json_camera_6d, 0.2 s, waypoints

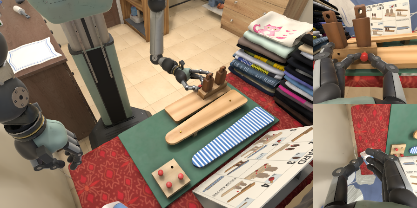R -225 139 472, 7 64 77, 83 -46 31, 6, tips 0 -13 145, 23 11 146, 0 11 146, -23 11 146. L 211 -88 945, 62 56 -55, -75 62 -21, 12, tips 0 15 144, 23 -78 145, 0 -15 146, -23 -78 145. Camera 730, -6 -64 -76
{"right": {"position": [-0.225, 0.139, 0.472], "rotation": [-0.547, -0.619, 0.563, 0.834, -0.457, 0.308], "gripper": 0.006, "thumb": [0.000, -0.013, 0.145], "index": [0.023, 0.011, 0.146], "middle": [0.000, 0.011, 0.146], "ring": [-0.023, 0.011, 0.146]}, "left": {"position": [0.211, -0.088, 0.945], "rotation": [-0.225, -0.542, -0.810, -0.753, 0.624, -0.208], "gripper": 0.012, "thumb": [0.000, 0.015, 0.144], "index": [0.023, -0.078, 0.145], "middle": [0.000, -0.015, 0.146], "ring": [-0.023, -0.078, 0.145]}}

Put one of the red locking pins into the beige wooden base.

{"right": {"position": [-0.224, 0.139, 0.472], "rotation": [-0.547, -0.619, 0.563, 0.834, -0.457, 0.309], "gripper": 0.006, "thumb": [0.000, -0.013, 0.145], "index": [0.023, 0.011, 0.146], "middle": [0.000, 0.011, 0.146], "ring": [-0.023, 0.011, 0.146]}, "left": {"position": [0.212, -0.086, 0.944], "rotation": [-0.224, -0.541, -0.810, -0.754, 0.623, -0.208], "gripper": 0.000, "thumb": [0.000, -0.006, 0.135], "index": [0.023, -0.078, 0.145], "middle": [0.000, 0.016, 0.130], "ring": [-0.023, -0.078, 0.145]}}
